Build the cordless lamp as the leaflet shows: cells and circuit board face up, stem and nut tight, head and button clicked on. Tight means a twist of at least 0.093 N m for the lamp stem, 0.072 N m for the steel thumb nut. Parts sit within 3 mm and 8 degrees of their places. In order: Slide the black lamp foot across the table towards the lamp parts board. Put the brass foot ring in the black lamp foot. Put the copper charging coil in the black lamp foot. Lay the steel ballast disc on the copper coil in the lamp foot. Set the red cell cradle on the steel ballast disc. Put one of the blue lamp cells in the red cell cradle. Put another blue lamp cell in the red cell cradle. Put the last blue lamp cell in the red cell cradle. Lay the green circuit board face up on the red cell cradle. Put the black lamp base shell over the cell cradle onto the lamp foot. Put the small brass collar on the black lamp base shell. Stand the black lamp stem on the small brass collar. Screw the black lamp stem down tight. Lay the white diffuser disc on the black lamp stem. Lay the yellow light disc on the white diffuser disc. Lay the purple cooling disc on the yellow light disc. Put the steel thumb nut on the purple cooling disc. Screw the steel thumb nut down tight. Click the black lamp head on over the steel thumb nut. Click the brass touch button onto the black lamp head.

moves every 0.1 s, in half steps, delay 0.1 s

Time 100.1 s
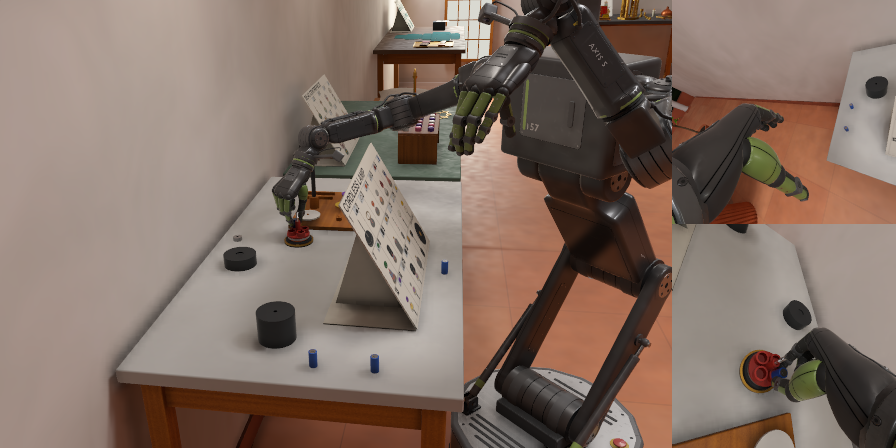C524 R465670636501600501435501424004t516533625i516560625m507544567r490541560l478540554e541615697 L553574485500600500582500558096t515512623i521394624m504394625r487393622l472396602e621583487

hold
hold
hold
hold
Rt501504499i501495499
Rt500501500i500498500
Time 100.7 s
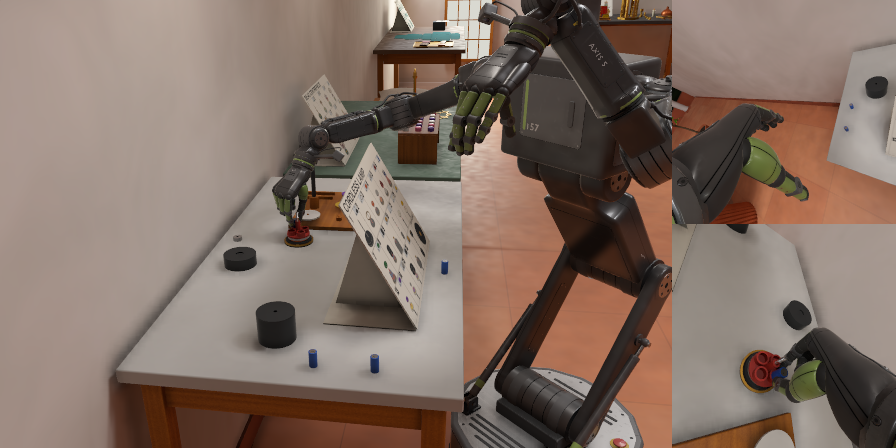C524 R465670636501600501435501424004t515534624i516560626m507544567r490541560l478540554e541615697 L553574485500600500582500558096t515512623i521394624m504394625r487393622l472396602e621583487

Rt500499500i500501500
Rt500497500i500503500
Rt500495500i499505500
Rt500493500i499507499m500500502r500500502l500500502
Rt500496500i499504499m500501503r500500503
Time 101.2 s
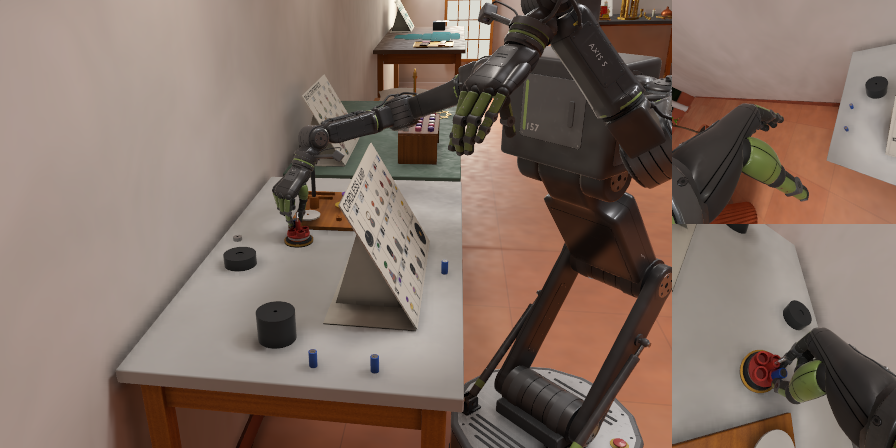C524 R465669636501600501435501424008t515531625i516563626m507544567r490541560l478540554e541615697 L553574485500600500582500558096t515512623i521394624m504394625r487393622l472396602e621583487

Rm500501504r500500504
R502494500m500500502l500500502
R502472498i500499500m499500502r500500502
R504446498m499500502r500500502l500500502
R510416498
